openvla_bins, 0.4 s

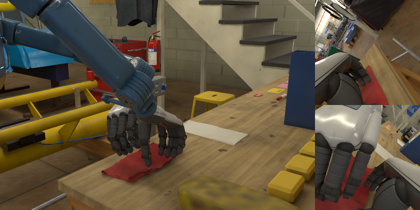R -4 161 1043, 1 95 30, 56 -25 79, 60, tips 21 26 177, 30 107 178, 6 107 178, -18 108 173, -39 111 155. L -95 139 1103, 22 97 3, 58 -16 80, 60, tips 21 -26 177, 30 -107 178, 6 -107 178, -18 -108 173, -39 -111 155. Camera 1345, -1 -96 -28

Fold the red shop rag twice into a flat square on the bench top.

127 136 131 128 128 128 113 128 128 128 128 128 128 128 128 128 128 128 128 128 128 128 134 138 127 128 128 128 112 128 128 128 128 128 128 128 128 128 128 128 128 128 128 128
